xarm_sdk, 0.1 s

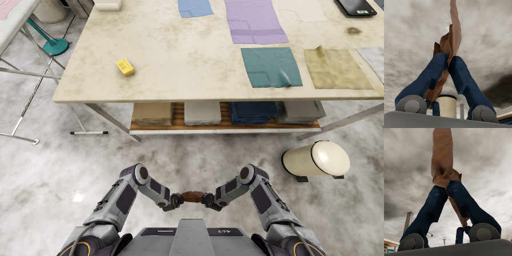R 94 -78 366, 0 24 -97, -100 -1 0, 3. L 92 77 364, 1 -23 -97, 100 2 0, 2. Base. Head 0 69. Camera 216 0 1291, 36 0 -93, 0 -100 0
right.set_servo_cartesian([94.2, -78.5, 365.6, -179.9, 14.0, -89.3])
right.set_gripper_position(33)
left.set_servo_cartesian([92.2, 77.0, 363.5, 179.9, 13.5, 91.0])
left.set_gripper_position(18)
base.move(0.0, 0.0, 0.0)
head.move(0.1, 68.8)

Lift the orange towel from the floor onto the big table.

right.set_servo_cartesian([94.3, -78.5, 394.6, -179.9, 14.0, -89.3])
right.set_gripper_position(67)
left.set_servo_cartesian([92.2, 77.0, 392.4, 179.9, 13.5, 91.0])
left.set_gripper_position(0)
